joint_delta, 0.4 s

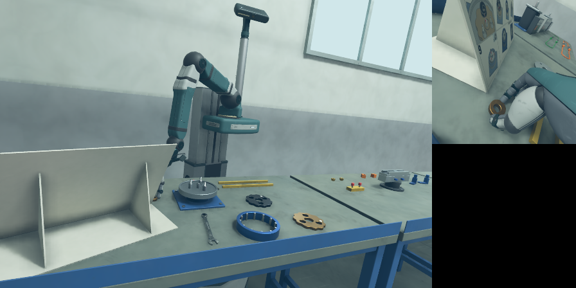R joints 75 62 111 -32 25, 220 -504 14, 27 -2 -96, -9 -100 -1, 15, tips 15 26 124, 15 67 125, 7 44 65. Torso joints 828. Base. Camera 1010 -874 404, -75 63 -18, 63 77 10

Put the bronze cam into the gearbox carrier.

R499470524505504485t500511498i501490498m500500499 B500500500
